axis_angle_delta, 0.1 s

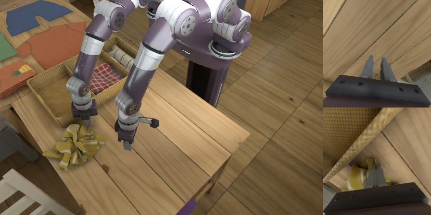R 600 -74 31, 9 -5 -99, -85 52 -10, 2. L 554 164 95, 14 0 -99, 81 57 11, 24. Base. Camera 734 536 831, -42 -44 -79, -72 69 -1

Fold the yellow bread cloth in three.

right position: -0.2 0.0 1.6; rotation: -0.13 -0.10 0.99 3.0; gripper: 0.0
left position: 0.0 0.0 0.0; rotation: -0.48 -0.42 0.77 0.2
base: 0.0 0.0 0.0
